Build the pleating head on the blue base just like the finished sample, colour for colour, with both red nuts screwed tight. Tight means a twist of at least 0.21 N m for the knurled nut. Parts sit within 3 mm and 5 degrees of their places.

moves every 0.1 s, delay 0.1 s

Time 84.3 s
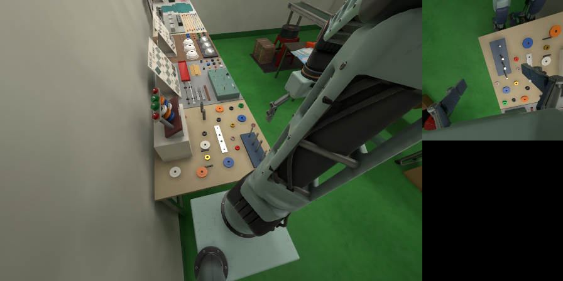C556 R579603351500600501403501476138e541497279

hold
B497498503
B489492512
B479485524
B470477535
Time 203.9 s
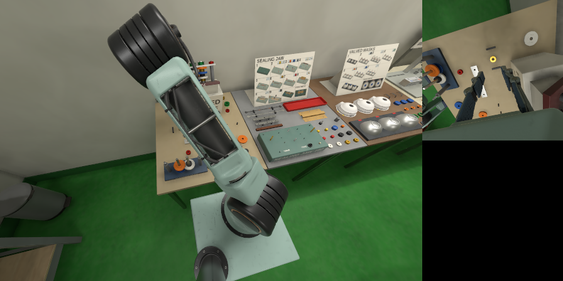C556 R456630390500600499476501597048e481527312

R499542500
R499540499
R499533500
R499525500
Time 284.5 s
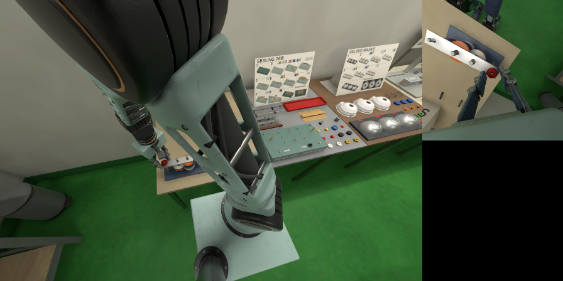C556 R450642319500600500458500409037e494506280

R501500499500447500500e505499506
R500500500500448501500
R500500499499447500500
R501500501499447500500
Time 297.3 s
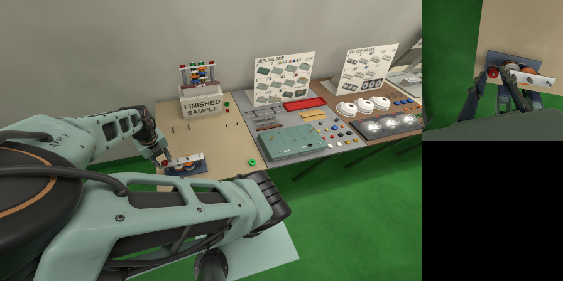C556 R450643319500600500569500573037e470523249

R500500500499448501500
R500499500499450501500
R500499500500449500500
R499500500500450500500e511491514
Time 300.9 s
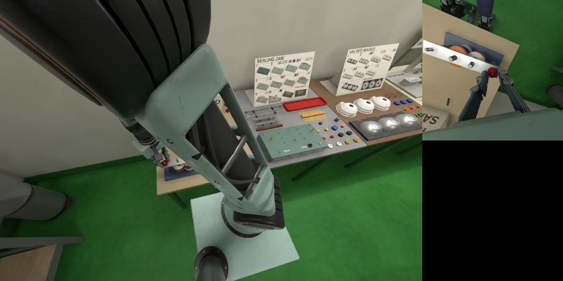C556 R450643319500600500429500429027e490507277

R499500498500552499500
R499500498500552499500
R499500498500551500500
R498500498500551500500e489506484
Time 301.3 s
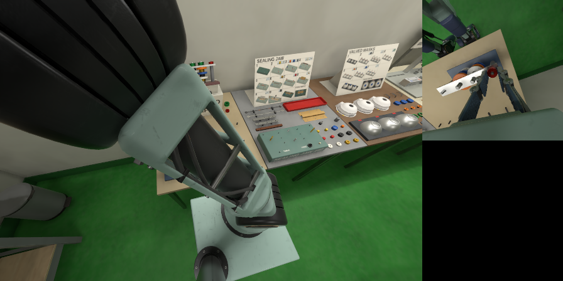C556 R450643319500600500400500499027e487508272

R498500498500552500500
R498500498500552499500
R497500498500551499500
R497500498501551500500
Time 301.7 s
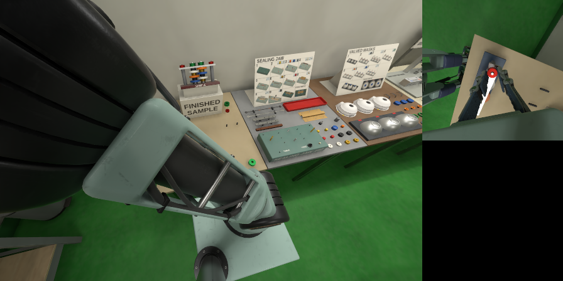C556 R451643319501600500429501571027e482511266

R497500499501551500500e487510482
R497500499500551500500
R497500499500552500500
R497500500501551500500e486514481
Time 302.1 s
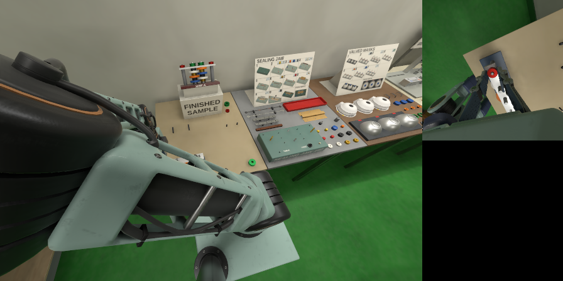C556 R451643319501600499500501600026e477515259

R497500500501551500500
R497500500501551500500
R497500500501552500500
R497500500501550500500e486520480
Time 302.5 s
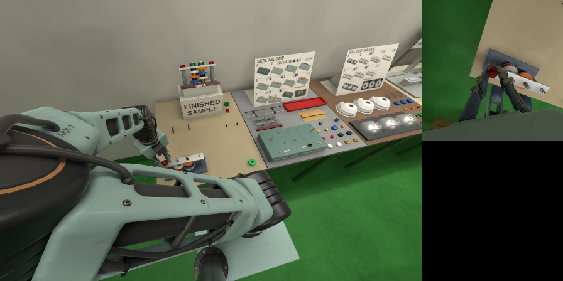C556 R451643319500600499571501571026e471521252

R498500501501541500500
R498500501501530499500e486521483
R498500501501516499500
R498500501501505500500e495509493
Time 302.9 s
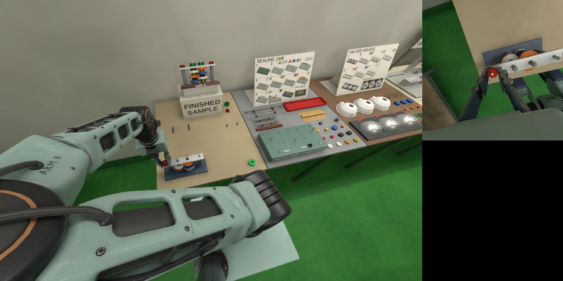C556 R451643318500600499597500523026e466529244

hold
hold
R500500500500500500500
hold
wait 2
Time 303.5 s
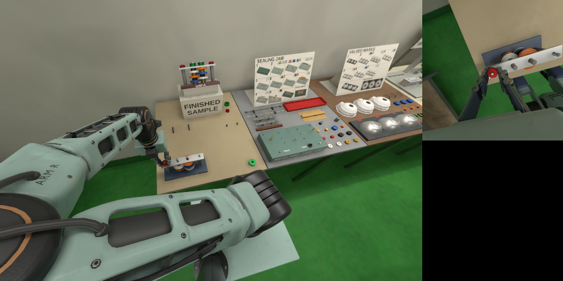C556 R451643318500600500598500521026e465531242

R499500501500491500515
R498500501500481500510
R499500501500467500500
R500500500500454501500
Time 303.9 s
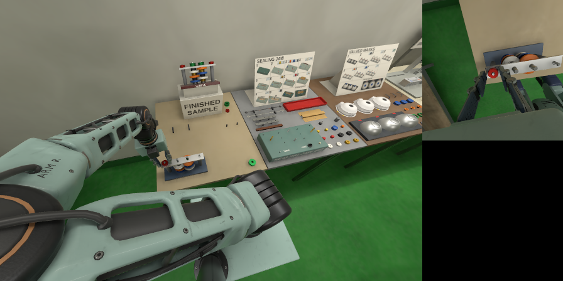C556 R450643319500600500592500540037e465530244

R500499500500448501500
R500500501500448500500e512484515
R499500500500448500500
R500500500499448500500
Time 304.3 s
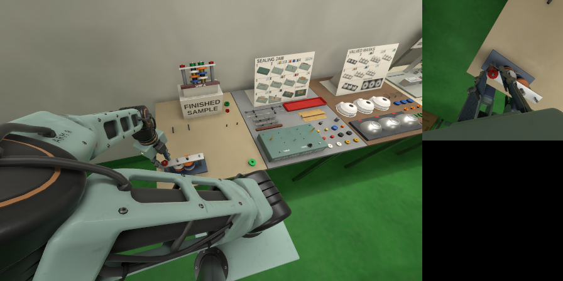C556 R450643319500600500537500593037e471522250

R501499500499447500500e513486517
R500500500500447501500
R499500500500447501500
R500499500499448500500
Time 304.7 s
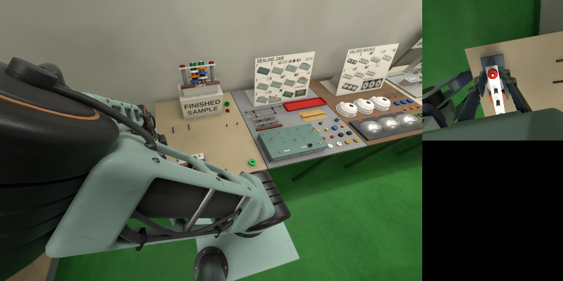C556 R450643319500600500457500590037e477515258

R500500500499448500500e510491515
R499500500500447501500
R500500500500448501500
R500500499499448500500
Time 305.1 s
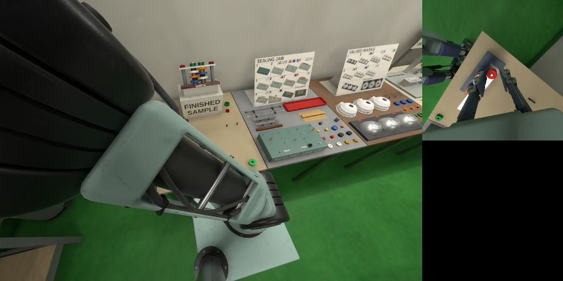C556 R450643319500600500408500540037e482511265

R500500499499447500500
R500500500500447500500e509495511
R500499500500447500500
R500500499499448500500
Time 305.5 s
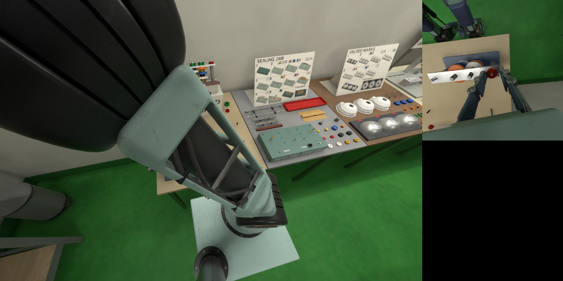C556 R450643319500600501412501453037e487508272

R500500500499447501500
R500500500499449501500
R500500500500458500500e505498506
R500500500500469500500
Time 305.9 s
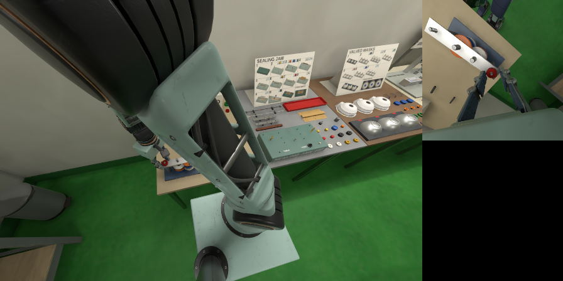C556 R450643319500600500470500405037e491506278

R500500499500484500500
hold
hold
hold
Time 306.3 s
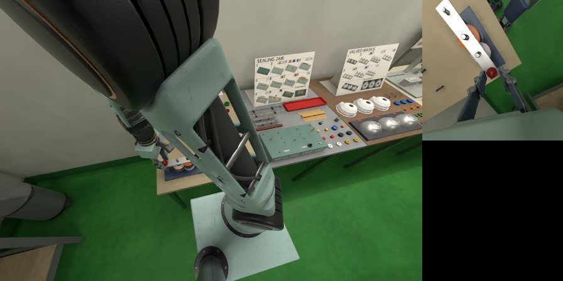C556 R450643318500600501491501400037e492506279

R500500500500508500479
R500500500500518500500
R500500500500531500500
R500500499500542500500
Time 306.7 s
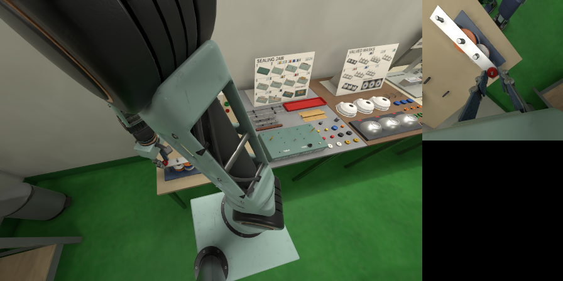C556 R450643319500600501472501404028e491506278

R500500498500548499500e490504488
R500500498500549499500
R500500498500549500500
R499500498500549500500
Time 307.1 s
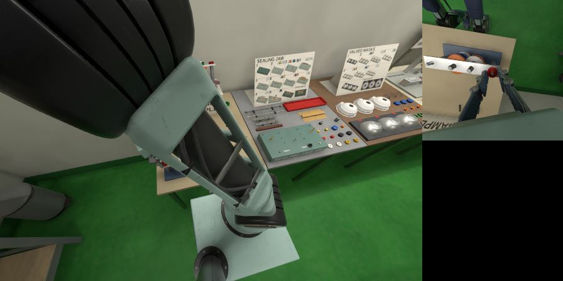C556 R450643319500600500416501446027e488508274

R499500497500550500500e489506485
R499500497500549500500
R498500497500549500500
R498500497500549499500
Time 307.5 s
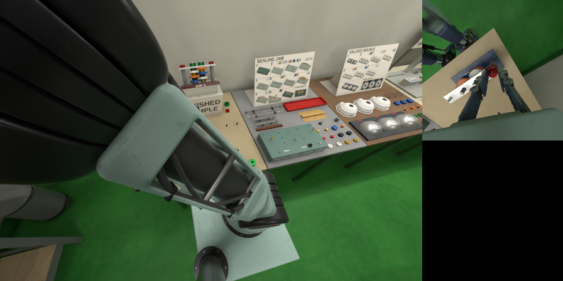C556 R450643319500600500402500518027e484510268

R498500497500550499500e487509483
R497500498500549500500
R497500498500548500500
R497500498500548500500e487512482
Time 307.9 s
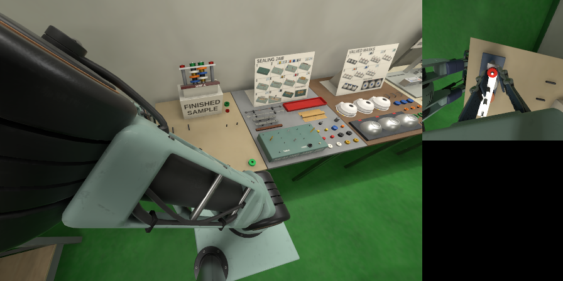C556 R451643319500600500440500580027e479513262

R497500498500550500500
R496500499500547500500
R496500499500539500500
R496500500501531500500
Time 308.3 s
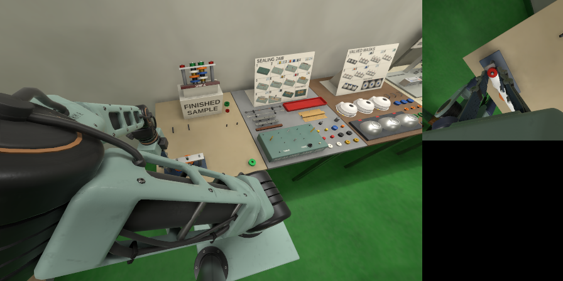C556 R451643319501600499507501600027e474518255

R496500500501522501500
R497500500501516501500
R497500500500511501500
R498500500500507501500
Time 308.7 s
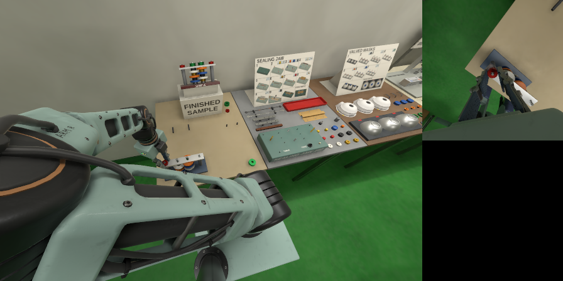C556 R451643319500600500537500593027e472521251

R498500500500505501500e497503497
R499500500500504500500
R499500500500504500500
R499500499500505500500
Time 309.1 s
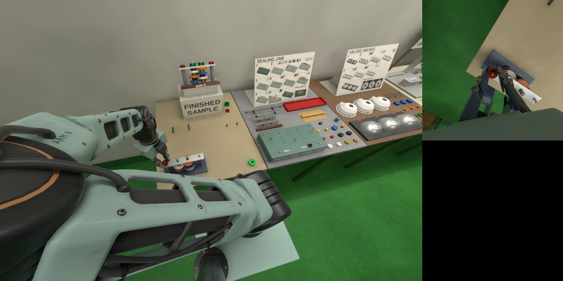C556 R450643319500600500544500590026e471522250

R499500499500508500500
R499500499500511500500
R500500499500513500500
R500500499499513500500
